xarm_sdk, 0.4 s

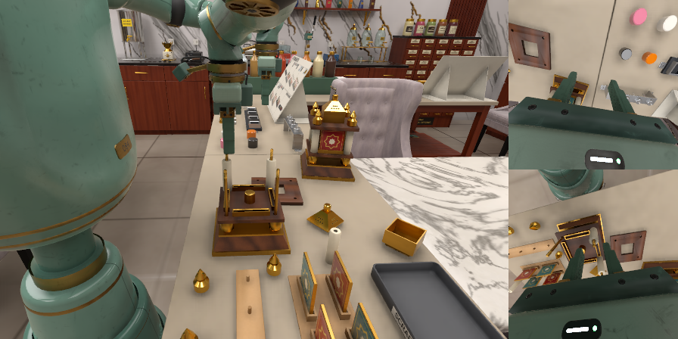R 314 87 184, 0 1 -100, 0 100 1, 35. L 418 418 201, 0 0 -100, 7 100 0, 59. Base. Camera 325 -437 386, 7 89 -44, 100 -7 2
right.set_servo_cartesian([313.9, 87.3, 183.8, 179.7, 0.2, -180.0])
right.set_gripper_position(274)
left.set_servo_cartesian([418.5, 418.3, 201.1, 179.9, 0.1, 176.1])
left.set_gripper_position(456)
base.move(0.0, 0.0, 0.0)

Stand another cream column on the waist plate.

right.set_servo_cartesian([359.7, 50.0, 200.2, 179.8, -0.1, -172.0])
left.set_servo_cartesian([418.6, 418.2, 201.1, 179.9, 0.1, 176.1])
base.move(0.0, 0.2, 0.0)
